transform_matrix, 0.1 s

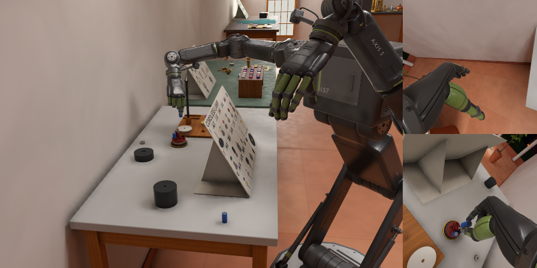R 344 -586 155, 0 -5 -100, 40 91 -4, 4, tips 15 32 125, 16 59 126, 7 44 68, -10 42 60, -21 40 54. L 550 214 435, 0 0 -100, -100 0 0, 96, tips 15 12 123, 21 -106 124, 4 -106 125, -13 -107 122, -28 -104 102. Base. Camera 1148 733 708, -52 -76 -40, -82 58 -3
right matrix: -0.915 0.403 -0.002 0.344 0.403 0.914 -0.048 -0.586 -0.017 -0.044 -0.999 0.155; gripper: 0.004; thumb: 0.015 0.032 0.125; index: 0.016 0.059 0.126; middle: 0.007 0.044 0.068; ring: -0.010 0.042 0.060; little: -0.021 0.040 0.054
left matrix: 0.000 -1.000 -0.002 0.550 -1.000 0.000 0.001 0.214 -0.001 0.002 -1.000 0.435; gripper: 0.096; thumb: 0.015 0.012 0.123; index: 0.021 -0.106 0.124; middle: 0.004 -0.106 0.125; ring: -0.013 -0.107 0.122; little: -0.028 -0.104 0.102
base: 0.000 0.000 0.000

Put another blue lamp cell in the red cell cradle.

right matrix: -0.955 0.297 -0.002 0.343 0.296 0.954 -0.054 -0.587 -0.014 -0.052 -0.999 0.111; gripper: 0.000; thumb: 0.016 0.036 0.123; index: 0.016 0.054 0.124; middle: 0.006 0.044 0.068
left matrix: 0.000 -1.000 -0.003 0.550 -1.000 0.000 0.000 0.215 0.000 0.003 -1.000 0.436
